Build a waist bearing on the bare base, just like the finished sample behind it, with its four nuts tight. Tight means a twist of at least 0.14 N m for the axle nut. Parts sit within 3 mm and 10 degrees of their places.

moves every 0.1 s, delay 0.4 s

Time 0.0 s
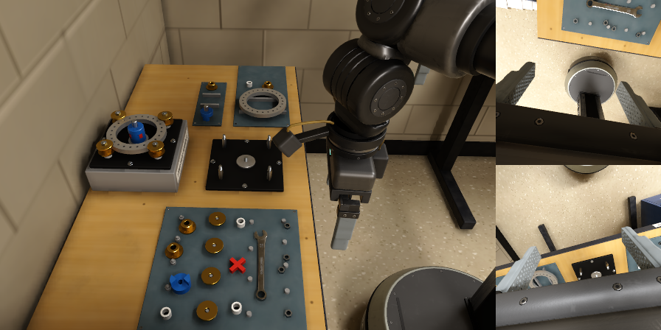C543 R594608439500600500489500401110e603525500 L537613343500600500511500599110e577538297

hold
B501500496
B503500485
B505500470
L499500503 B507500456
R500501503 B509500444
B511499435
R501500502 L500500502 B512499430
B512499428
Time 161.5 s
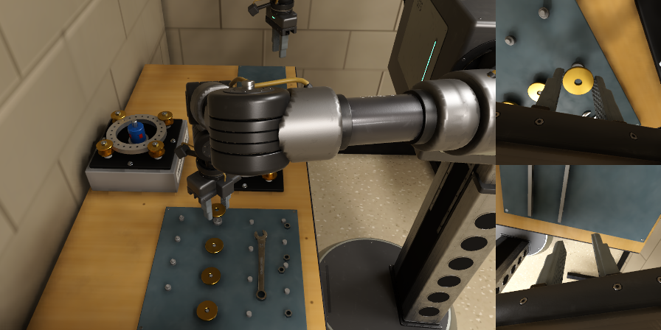C543 R530647532500600499459500591035e569559575 L487672396499600500574501568039e505574345

L501498543
L501498545
L501499545e500501544
L502499547
L502499548
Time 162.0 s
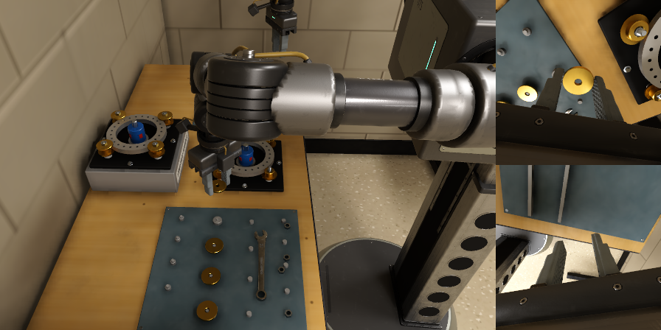C543 R530647532500600500459500591035e569559575 L488667412500600500574500568039e504571360

L501499547
L500498544
L500499540
L501500537
L501500534
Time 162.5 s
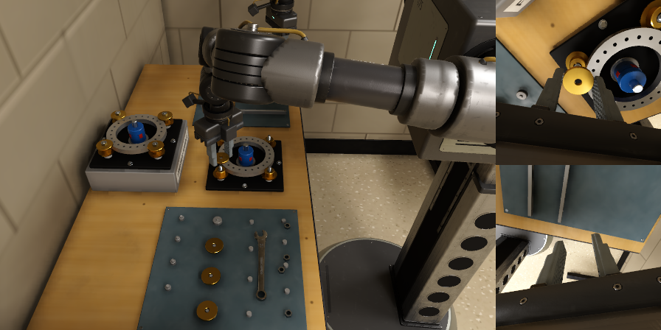C543 R530647532500600500459500591035e569559575 L489666436500600500574500568039e506573383

L501500530
L501502526e512502528
L501505522
L501509515
L501513509
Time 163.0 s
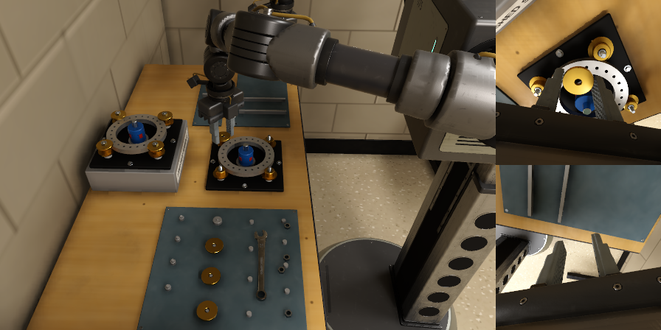C543 R530647532500600500459500591035e569559575 L489666455500600500574500568039e512576402

L500510504
hold
hold
hold
hold
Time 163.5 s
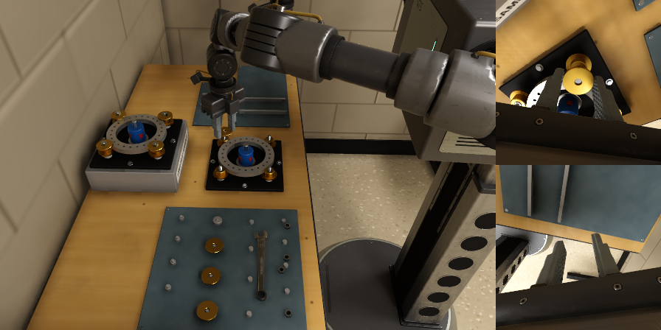C543 R530647532500600499459500591035e569559575 L490671463500600500574500568039e516579411

L499501501
L497503501
hold
hold
hold
hold
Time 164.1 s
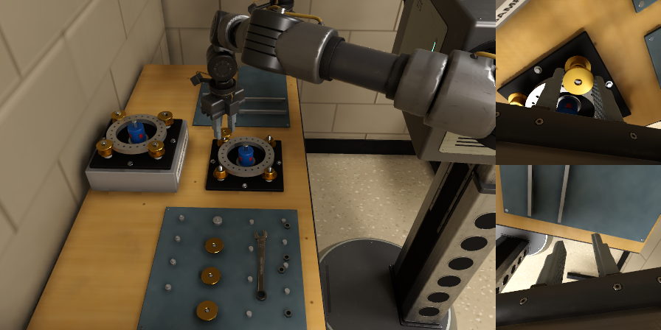C543 R530647532500600499459500591035e569559575 L489671463500600500574500568039e517580412

L500500500
L500501500
hold
L500501499
L500501499
L501502499
L501502500
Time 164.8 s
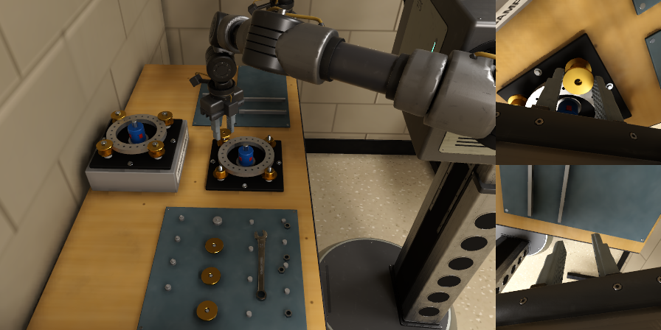C543 R530647532500600499459500591035e569559575 L489672463499600500574501568039e517581412

L500502500
L500502500
L500502500
L500502500
L500502500
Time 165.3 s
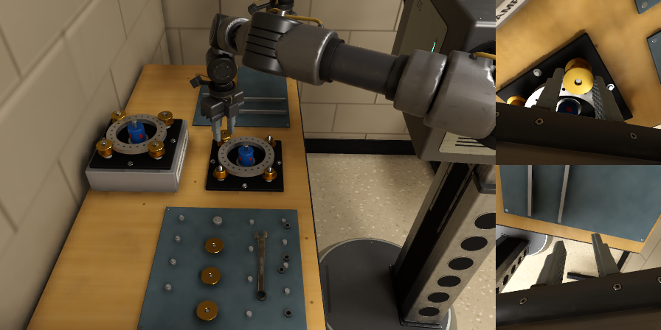C543 R530647532500600499459500591035e569559575 L489673463499600500574501568039e517581412

L501502499
L501502499
L500502500
L500502500
L500502500
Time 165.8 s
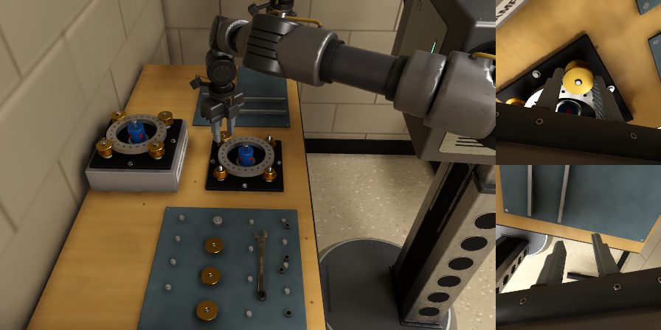C543 R530647532500600499459500591035e569559575 L489674463499600500574500568039e517582412

L500502500
L500502500
hold
L500502499
L500503499
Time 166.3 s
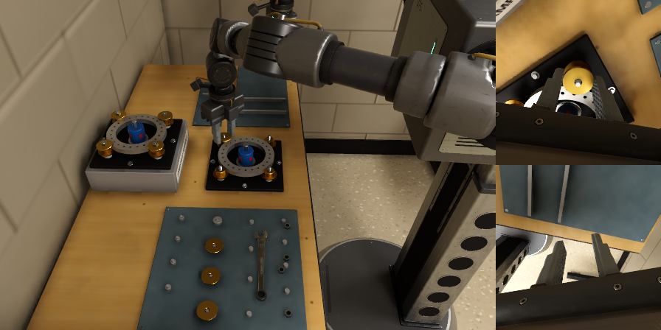C543 R530647532500600499459500591035e569559575 L489675463499600500574501568039e517583413

L500500500
hold
hold
hold
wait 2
L500500499500500500514
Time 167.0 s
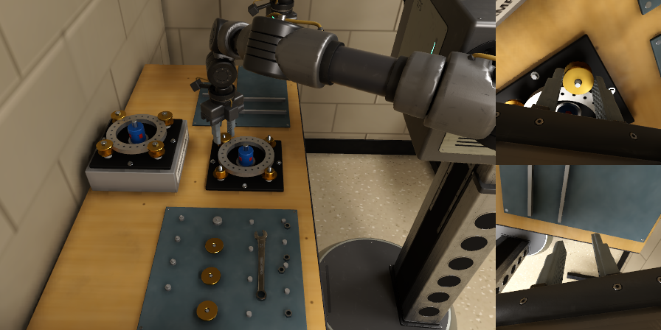C543 R530647532500600499459500591035e569559575 L489675463499600500574501568039e517583413

L500500499500500500510
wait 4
L500492500
L500485500
L500480499
L501479498
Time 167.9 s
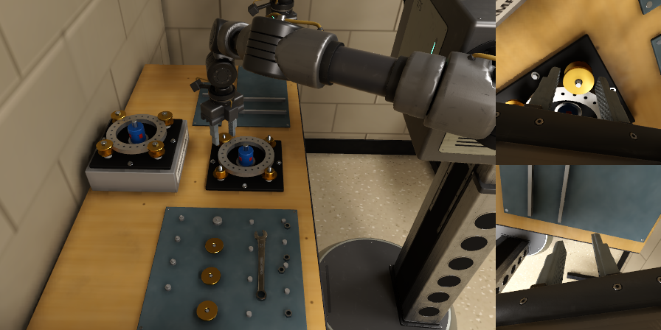C543 R530647532500600499459500591035e569559575 L489675463499600500574501568049e517583413

L500480492
L500484485
L499490476
L500497470
L500501465
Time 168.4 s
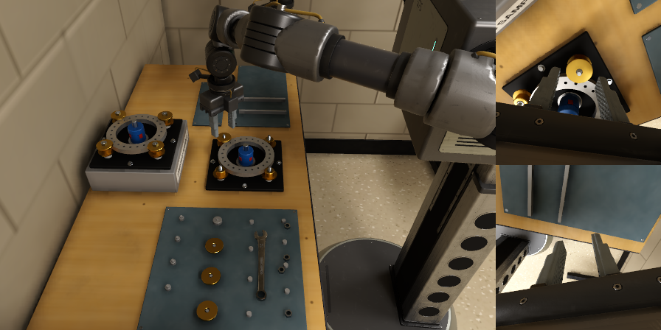C543 R530647532500600499459500591035e569559575 L489666462499600500574501568049e515577410

L500502462e487495461
L500502459
L500501458
L499501455
L499502454
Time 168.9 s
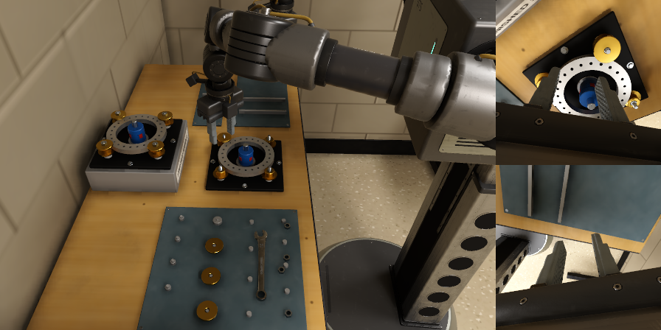C543 R530647532500600499459501591035e569559575 L489664446499600500574501568049e508573392

L499502453e497497456
L499503452
L500502451
L500501452
L499501453e505496459
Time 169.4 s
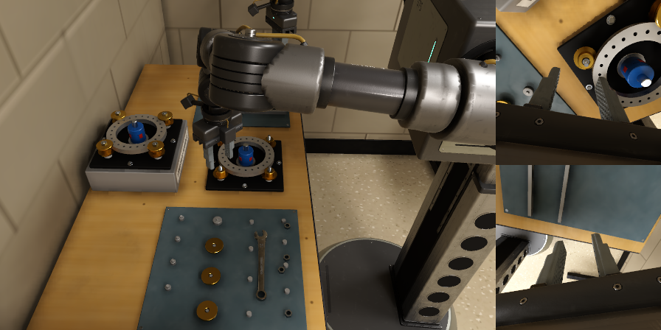C543 R530647532500600499459500591035e569559575 L488665423499600500574501568049e504572369

L499501456
L500501459
L500501461
L499501464
L499502467
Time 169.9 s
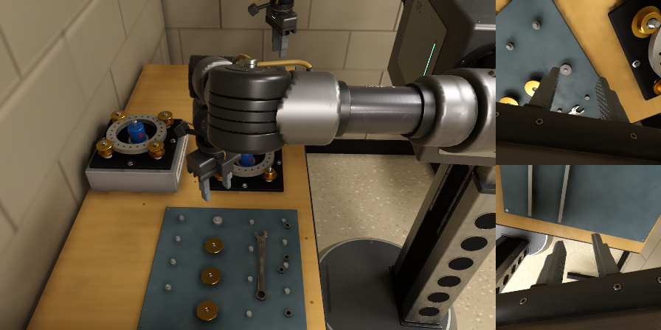C543 R530647532500600499459500591035e569560575 L487666399499600500574501568049e506571346

L499507472e507501480
L499512479
L499516487
L500520494
L500520499
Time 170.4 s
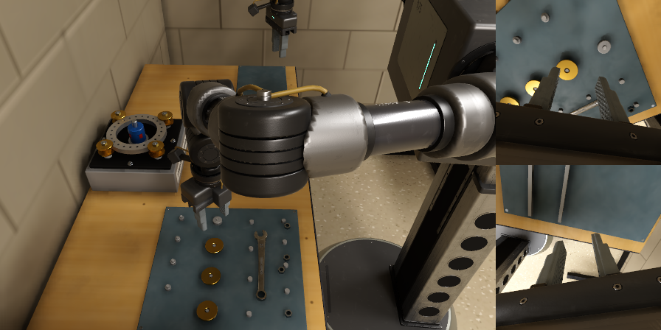C543 R530647532500600500459500591035e569560575 L487667381499600500574500568049e510571331

L501518500
L500510500
L500504500
hold
hold
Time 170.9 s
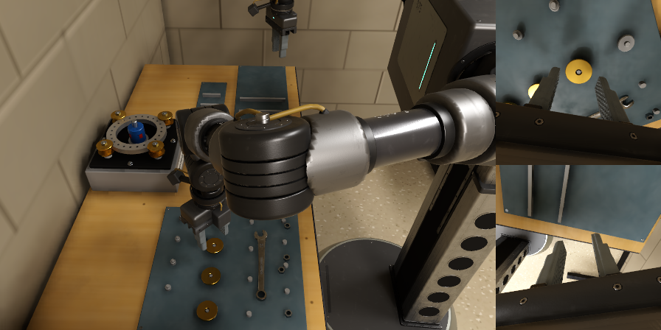C543 R530647532500600499459500591035e569560575 L486677377500600500574500568049e510577330

L500504500
L500508500
L501511500
L500510500
L500506500
hold
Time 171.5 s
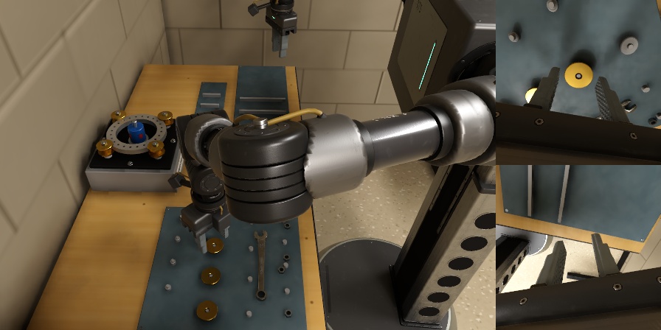C543 R530647532500600499459500591035e569560575 L486679377499600500574500568049e510579330

hold
L501500500500500500460
L500500500500500500460
L500500500500500500460
L500500500500500500490
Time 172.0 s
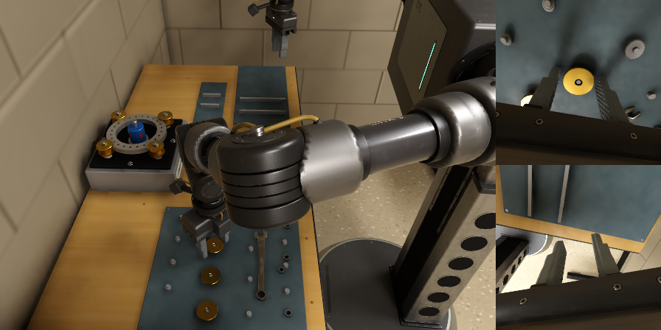C543 R530647532500600499459500591035e569560575 L486682377499600500574500568049e509581330

L500500500500500500490
L500500500500500500490
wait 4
L501493500
L501485500
L500479500e501483497
L501478500
L501475501
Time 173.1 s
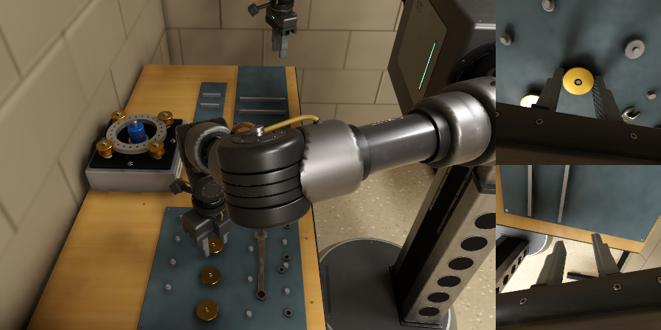C543 R530647532500600500459500591035e569560575 L487681377500600500574500568039e510581330

L503475503
L507477511
L513484521
L518492530
L521498535e492497526
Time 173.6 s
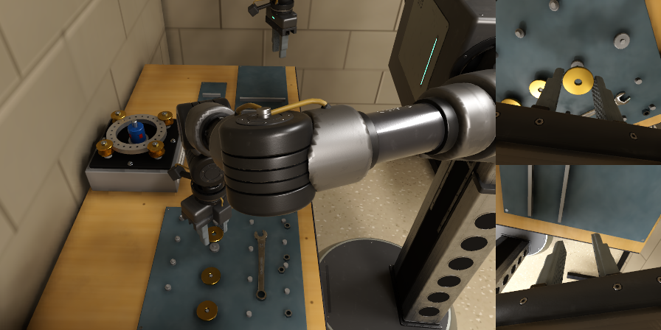C543 R530647532500600499459500591035e569559575 L487670378499600500574501568039e510572329

L523501538
L524500539
L524499539
L524500538
L523500538
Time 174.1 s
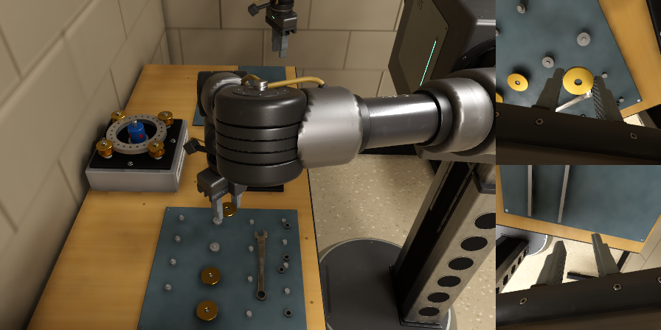C543 R530647532500600500459500591035e569559575 L496666393499600500574501568039e507570339

L523501536e496500537
L521500534
L519499532
L518500529
L516502525
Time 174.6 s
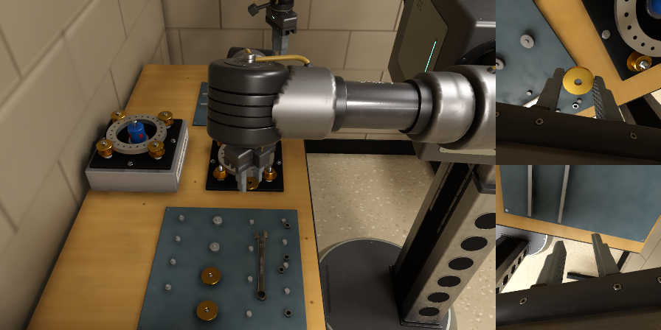C543 R530647532500600500459500591035e569559575 L509666412499600500574501568039e504571358

L513504521
L510506517
L507511512
L503514507
L501511503
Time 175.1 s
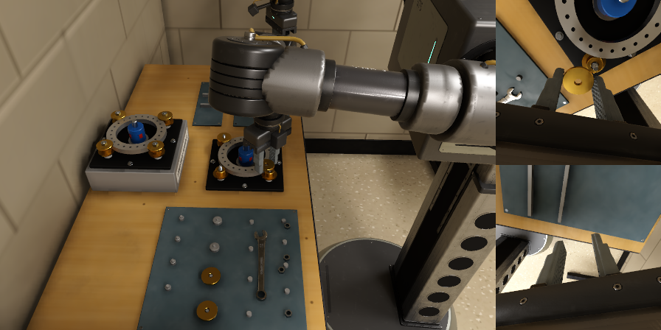C543 R530647532500600500459500591035e569559575 L518666427500600500574501568039e504573373

hold
hold
hold
hold
hold
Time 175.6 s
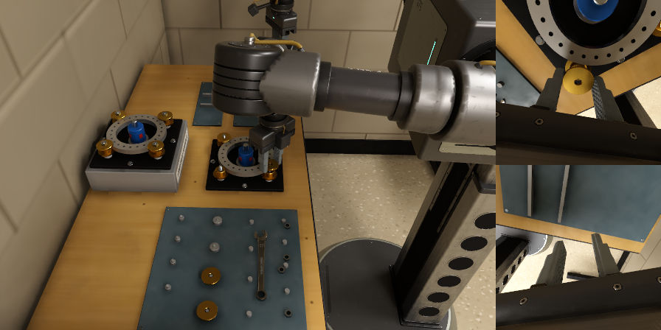C543 R530647532500600500459500591035e569559575 L519671430500600500574500568039e505577378

L500501500
hold
L500501500
L499501500
L499502500
L500502500
L500502500
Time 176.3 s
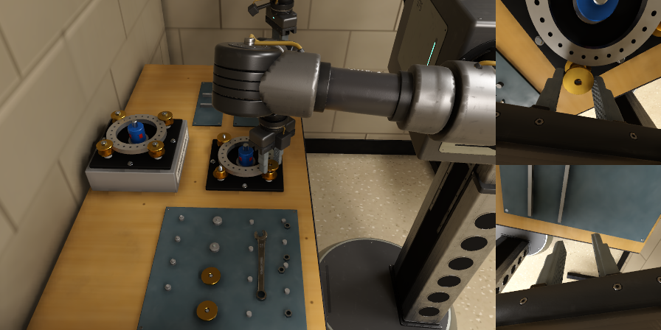C543 R530647532500600499459500591035e569559575 L519672430500600500574501568039e505577378

L500502500
L500502500
L500502500
L500502500
L500502499
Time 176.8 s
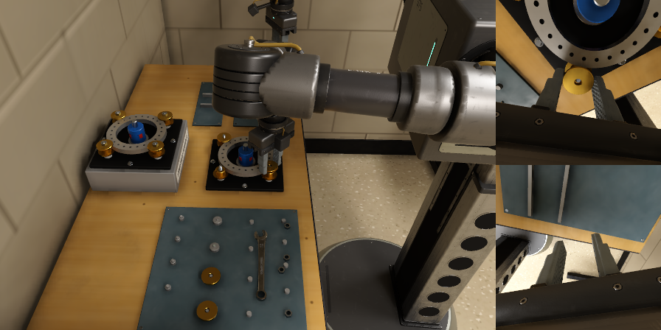C543 R530647532500600499459500591035e569559575 L519673430500600500574501568039e504578378

L501503499
L501503500
L500503500
L500502500
L500502499
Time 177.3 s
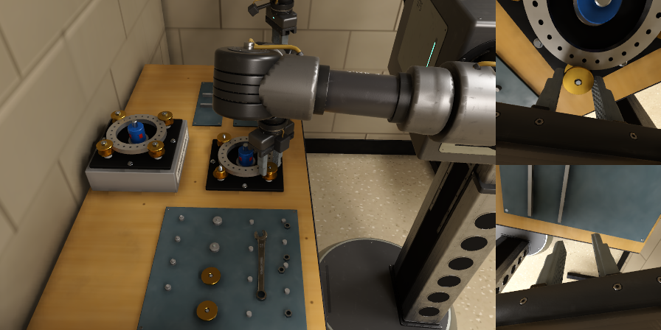C543 R530647532500600499459500591035e569559575 L519674430499600500574500568039e504579378

hold
L500502500
hold
L500500500
hold
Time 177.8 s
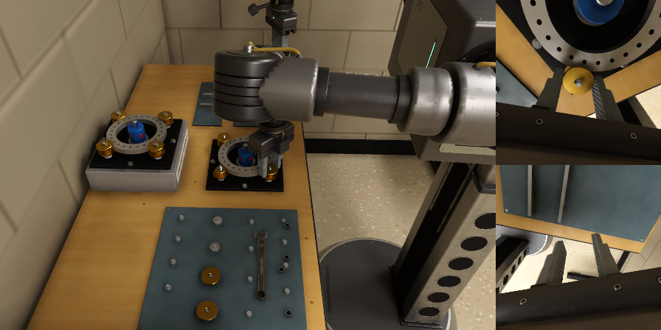C543 R530647532500600499459500591035e569559575 L519675430499600500574500568039e504580378

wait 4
L500500499500500500515
L500500499500500500510
hold
hold
hold
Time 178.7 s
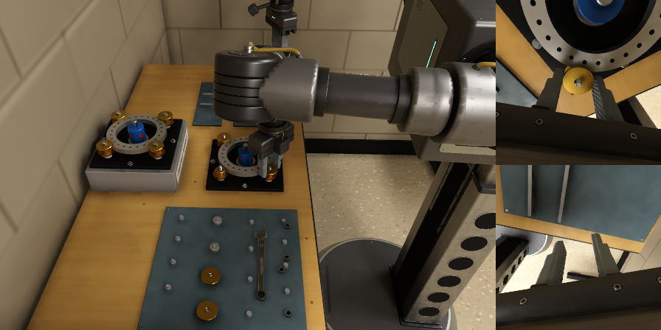C543 R530647532500600499459500591035e569559575 L519675430500600500574500568039e504580378

hold
L501495501
L501490501
L501486500
L500486499
L499486499
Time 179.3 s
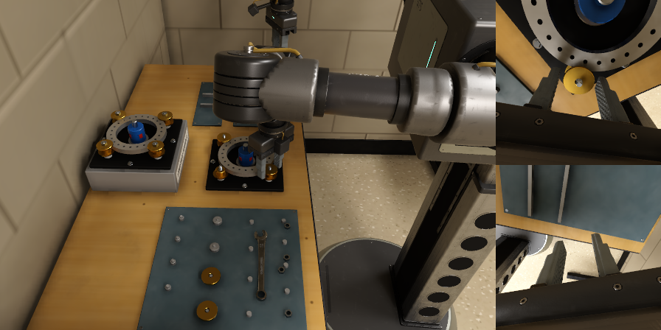C543 R530647532500600499459500591035e569559575 L519675430500600500574501568049e504580378

L499486498
L498486495
L496487491500502500500e501481492
L494491487500506500500e501478490
L493495483500509500500
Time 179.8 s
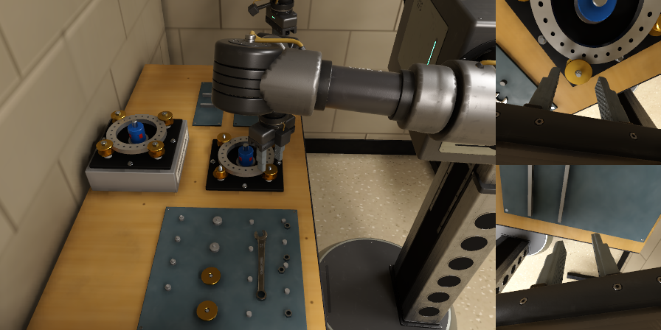C543 R530647532500600499459500591035e569559575 L519668430499600500574501568049e505575377

L492498481500512500500
L491500479500513500500
L490501478500515500500
L489501477500515500500e501495478
L489501475500516500500
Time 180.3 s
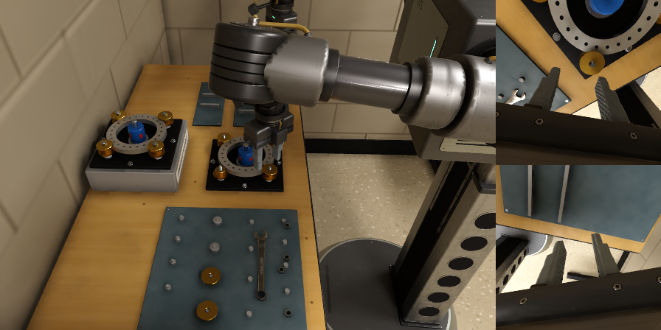C543 R530647532500600499459500591035e569559575 L516664423499600500581501559049e505568370

L489501474500516500500
L488501473500517500500
L487501472499518500500e503503472
L487502470499519500500
L487502470500519500500
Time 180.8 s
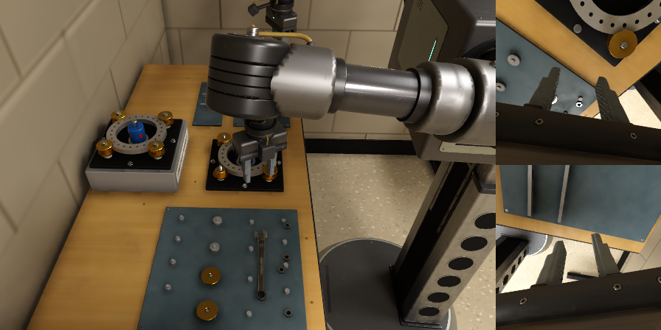C543 R530647532500600499459500591035e569559575 L510664411499600500594501534049e505566357

L487501471500518500500
L487501470500519500500
L487501471500519500500
L487501471500519500500e508495478
L487501471499519500500
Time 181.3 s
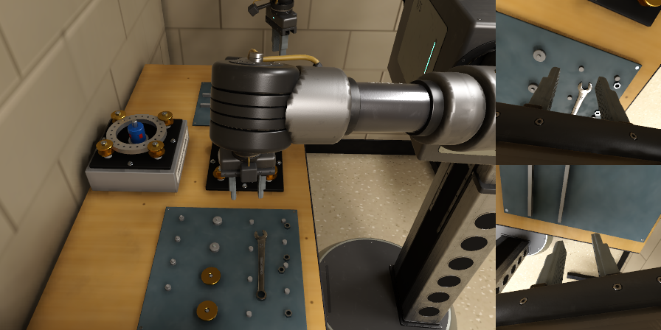C543 R530647532500600499459500591035e569559575 L503665396500600500600500501049e507567342

L487500472499518501500
L488501472500517500500
L489501473500517500500
L489501474500516500500
L489500476500516501500
